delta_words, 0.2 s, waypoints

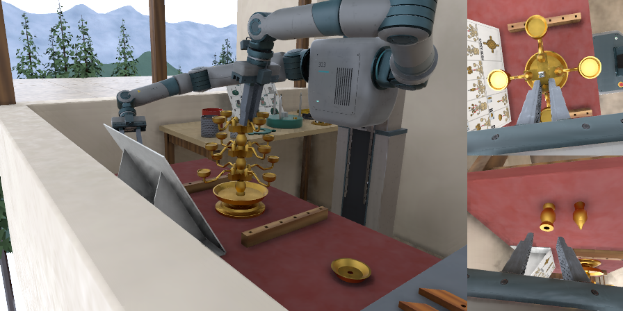R -379 375 1361, 25 71 -66, 94 0 35, 46. L 41 182 1047, -15 97 20, 81 0 59, 15. Base. Camera 463, 0 26 96, 100 -1 0

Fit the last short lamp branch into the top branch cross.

R down 23 near 1 L right 1 open 15 B500500500
